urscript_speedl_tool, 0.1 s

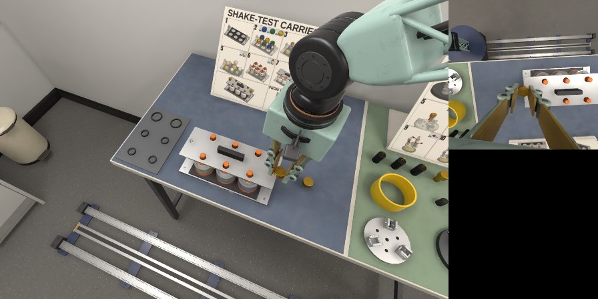R 143 540 264, 0 100 1, -83 0 55, 28. Base. Camera 680, 0 86 52, 100 0 0

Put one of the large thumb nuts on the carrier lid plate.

speedl(in_tool([-0.028, 0.027, 0.002, 0.00, -0.01, -0.57]), a=5)
rq_move(255)
set_base([0.000, 0.000, 0.00])
